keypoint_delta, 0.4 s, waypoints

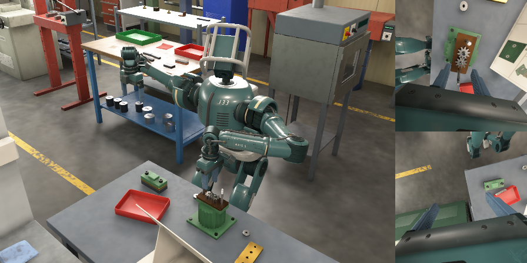R -300 702 1554, 0 100 0, 76 0 -65, 110. L 51 871 1120, 0 100 -1, -64 0 -76, 48. Base. Camera 1867, 0 50 87, 100 0 0

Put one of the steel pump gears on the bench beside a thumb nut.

R500500500 L499528498517500492483499513 B500500500
